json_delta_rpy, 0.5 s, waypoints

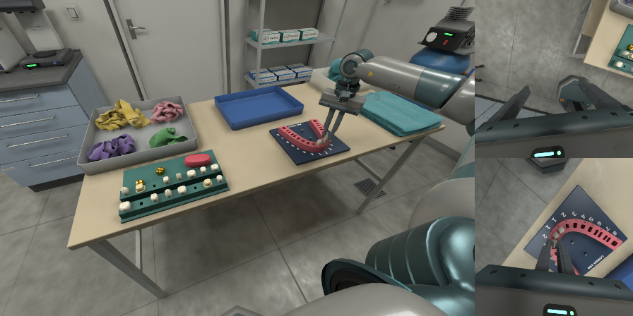R 492 -624 70, 0 0 -100, 90 43 0, 15. L 440 421 264, 0 0 -100, 33 -94 0, 128. Base. Head -28 44. Camera 127 -39 519, 64 -33 -69, -46 -89 0

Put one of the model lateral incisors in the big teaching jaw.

{"right": {"position": {"x": 0.0, "y": 0.0, "z": -14.0}, "rotation": {"roll": 0.0, "pitch": -0.1, "yaw": -0.2}, "grip": 0.00}, "left": {"position": {"x": 0.0, "y": 0.1, "z": -0.1}, "rotation": {"roll": -0.1, "pitch": 0.0, "yaw": 0.0}}, "head": {"pan": 0.1, "tilt": 0.0}}
